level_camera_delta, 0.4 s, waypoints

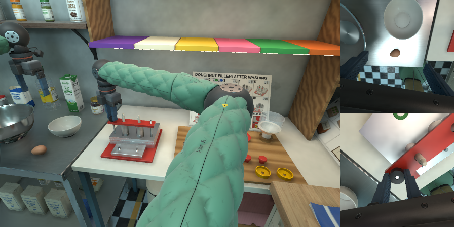R -257 405 691, 0 100 0, 80 0 -61, 27. L -555 280 689, 0 100 0, 95 0 -32, 110. Base. Camera 551, 0 49 87, 100 -1 0

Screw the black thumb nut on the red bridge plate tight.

R501502500500605500490 L500500500 B500500500
